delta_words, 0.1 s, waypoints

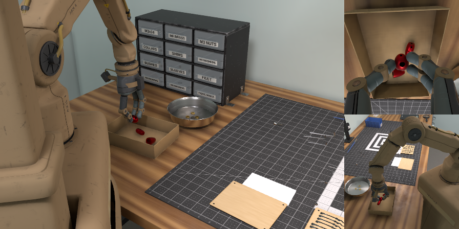R -111 470 881, 6 100 -1, 50 -2 87, 13, tips 0 -14 122, 10 13 123, -10 13 123. Camera 536, -1 47 88, 100 1 0

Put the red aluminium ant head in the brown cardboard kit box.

R left 20 down 15 ccw 1 tipright 1 close 13t500504499i500497500m500498500
